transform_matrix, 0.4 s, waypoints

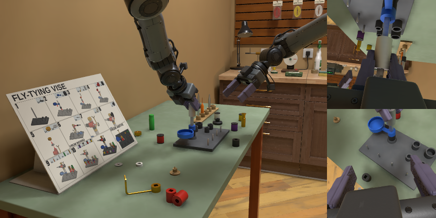R 153 -257 174, 61 46 -64, 60 -80 0, 94. L 299 -195 141, -24 -68 -69, 94 -34 0, 24. Base. Camera 58 954 424, 29 -93 -24, -96 -29 -3
right matrix: 0.512 0.602 0.613 0.153 0.385 -0.798 0.463 -0.257 0.768 -0.001 -0.641 0.174; gripper: 0.094
left matrix: 0.239 0.940 -0.244 0.299 0.649 -0.341 -0.680 -0.195 -0.722 0.004 -0.691 0.141; gripper: 0.024
base: 0.000 0.000 0.000

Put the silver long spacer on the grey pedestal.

right matrix: 0.512 0.602 0.613 0.153 0.385 -0.798 0.463 -0.257 0.768 -0.002 -0.641 0.174
left matrix: 0.239 0.940 -0.243 0.298 0.649 -0.341 -0.680 -0.196 -0.722 0.005 -0.692 0.131; gripper: 0.001
